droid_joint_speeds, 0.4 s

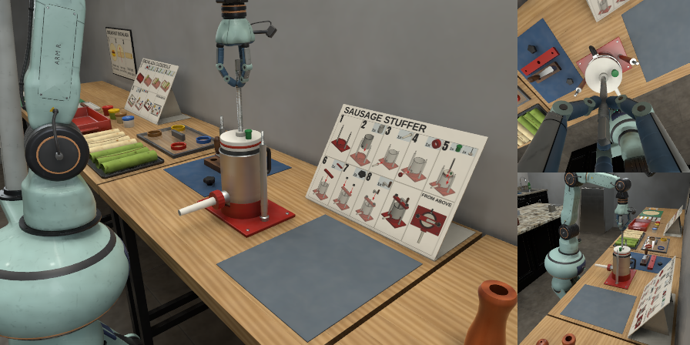R joints 9 0 93 1 79 140, 409 -62 370, 1 0 -100, -86 -51 -1, 7, tips 0 -12 146, 10 7 146, -8 5 145. Torso joints 277. Base. Camera -196 -913 566, 57 72 -40, 78 -62 -3

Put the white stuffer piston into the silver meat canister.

[0.00, 0.01, 0.06, 0.00, -0.07, 0.00, 0.80, 0.000, 0.000, 0.000, 0.000, 0.000, 0.000, 0.000, 0.000, 0.000, 0.000, 0.000, 0.000, 0.000]
